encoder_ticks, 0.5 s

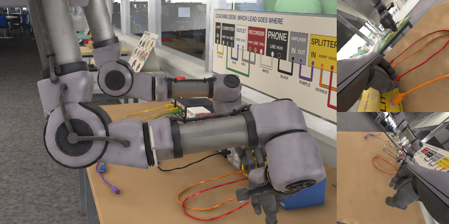R joints 6 12 92 63 -91 -95, 427 -194 894, 17 24 -96, -11 97 22, 29, tips 15 25 125, 22 69 126, 5 69 125, -11 40 66, -27 38 60. L joints 8 -2 82 47 -72 -86, 477 116 846, 21 -18 -96, -23 95 -22, 8, tips 16 -35 124, 21 -58 126, 5 -58 125, -12 -43 56, -28 -40 51. Torso joints 603. Base. Camera 212 -907 1291, 4 97 -26, 100 -4 0
2115,2188,3097,2764,1012,972,29,15,25,125,22,69,126,5,69,125,-11,40,66,-27,38,60,2140,2030,2980,2579,1228,1069,8,16,-35,124,21,-58,126,5,-58,125,-12,-43,56,-28,-40,51,603,0,0,2048

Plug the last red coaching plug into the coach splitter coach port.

2115,2188,3097,2764,1012,972,29,15,25,125,22,69,126,5,69,125,-11,40,66,-27,38,59,2139,2031,2981,2579,1230,1067,17,16,-31,124,22,-62,126,5,-63,124,-12,-42,56,-27,-40,51,603,0,0,2048
